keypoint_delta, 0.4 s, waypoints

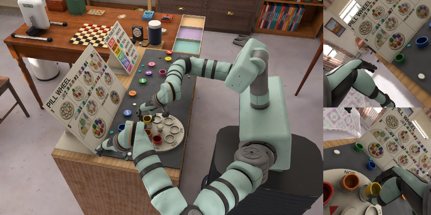R -57 817 722, 0 100 0, -97 0 23, 31, tips 12 17 104, 18 60 105, 3 61 106. L -167 766 501, 0 100 0, 96 0 -27, 81, tips 13 10 103, 18 -89 104, 3 -89 105. Camera 881, 1 72 70, 100 -1 0

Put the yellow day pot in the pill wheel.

R501504493484501503513501496t500507499i500497499m500495499 L500500500
